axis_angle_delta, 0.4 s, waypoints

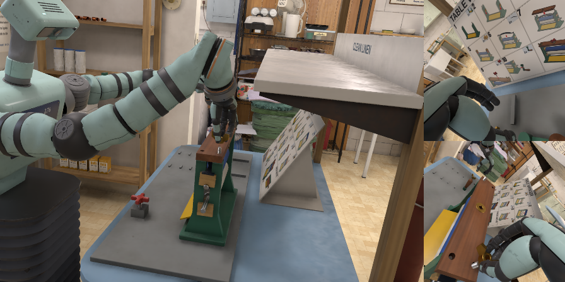R 658 -118 271, -1 0 -100, 34 94 0, 8, tips 13 28 105, 19 50 105, 4 46 105. L 617 378 144, 0 1 -100, -78 -63 0, 42, tips 13 -13 105, 17 -66 105, 3 -68 105. Base. Camera 745 -881 504, -13 94 -30, 98 16 8

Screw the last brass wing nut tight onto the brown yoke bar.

right position: 0.0 0.0 0.0; rotation: -0.28 -0.93 -0.23 0.4; gripper: 0.0; thumb: 0.2 1.5 -0.5; index: -0.2 -1.1 -0.4; middle: 0.0 -0.3 -0.2
left position: -0.9 11.2 -7.7; rotation: -0.04 0.00 1.00 12.1; gripper: 3.6; thumb: 0.0 -0.4 0.0; index: 0.0 0.2 0.0; middle: 0.0 0.3 0.0
base: 0.0 0.0 0.0
